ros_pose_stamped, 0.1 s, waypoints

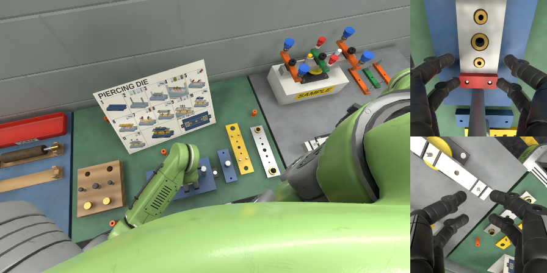R 238 -530 226, 0 0 -100, -63 78 0, 29, tips 18 -23 147, 18 22 146, -18 22 146, -18 -23 147. L 249 12 61, -1 2 -100, 100 1 -1, 64, tips 19 40 147, 18 -40 147, -18 -34 146, -18 34 146. Base. Head -13 67. Camera 88 -15 829, 38 -9 -92, -23 -97 0
right_pose: {position: {x: 0.2378, y: -0.5296, z: 0.2262}, orientation: {x: -0.332, y: 0.943, z: -0.002, w: 0.000}}
right_gripper: {position: 0.0291}
right_thumb: {thumb_x: 0.0185, thumb_y: -0.0227, thumb_z: 0.1466}
right_index: {index_x: 0.0184, index_y: 0.0224, index_z: 0.1464}
right_middle: {middle_x: -0.0184, middle_y: 0.0219, middle_z: 0.1465}
right_ring: {ring_x: -0.0184, ring_y: -0.0227, ring_z: 0.1466}
left_pose: {position: {x: 0.2488, y: 0.0122, z: 0.0610}, orientation: {x: -0.704, y: -0.710, z: -0.004, w: 0.009}}
left_gripper: {position: 0.0636}
left_thumb: {thumb_x: 0.0186, thumb_y: 0.0401, thumb_z: 0.1466}
left_index: {index_x: 0.0184, index_y: -0.0395, index_z: 0.1465}
left_middle: {middle_x: -0.0184, middle_y: -0.0340, middle_z: 0.1460}
left_ring: {ring_x: -0.0184, ring_y: 0.0342, ring_z: 0.1463}
base: {forward: 0.0000, left: 0.0000, turn_left: 0.000}
head: {pan: -0.234, tilt: 1.171}

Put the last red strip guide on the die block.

right_pose: {position: {x: 0.2382, y: -0.5294, z: 0.2253}, orientation: {x: -0.266, y: 0.964, z: -0.002, w: 0.000}}
right_gripper: {position: 0.0294}
right_thumb: {thumb_x: 0.0185, thumb_y: -0.0229, thumb_z: 0.1467}
right_index: {index_x: 0.0184, index_y: 0.0227, index_z: 0.1470}
right_middle: {middle_x: -0.0184, middle_y: 0.0225, middle_z: 0.1458}
right_ring: {ring_x: -0.0184, ring_y: -0.0229, ring_z: 0.1468}
left_pose: {position: {x: 0.2487, y: 0.0122, z: 0.0610}, orientation: {x: -0.704, y: -0.710, z: -0.003, w: 0.010}}
left_gripper: {position: 0.0653}
left_thumb: {thumb_x: 0.0186, thumb_y: 0.0411, thumb_z: 0.1465}
left_index: {index_x: 0.0184, index_y: -0.0411, index_z: 0.1465}
left_middle: {middle_x: -0.0184, middle_y: -0.0302, middle_z: 0.1453}
left_ring: {ring_x: -0.0184, ring_y: 0.0295, ring_z: 0.1454}
base: {forward: -0.0002, left: 0.0000, turn_left: 0.000}
head: {pan: -0.234, tilt: 1.170}
